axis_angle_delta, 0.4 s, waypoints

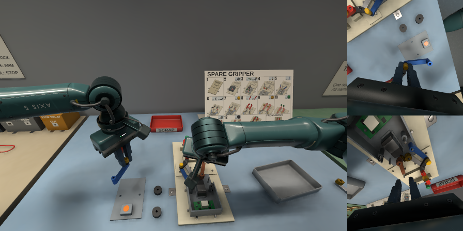R 418 -118 78, 46 -17 -87, 34 94 0, 21. L 401 121 111, 0 -1 -100, -76 65 0, 12. Base. Camera 118 -5 444, 84 -5 -54, -6 -100 0

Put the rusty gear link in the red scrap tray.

right position: -0.2 -0.4 -4.7; rotation: -0.63 -0.53 -0.57 0.9
left position: 0.0 0.0 0.0; gripper: 0.0
base: 0.0 0.0 0.0
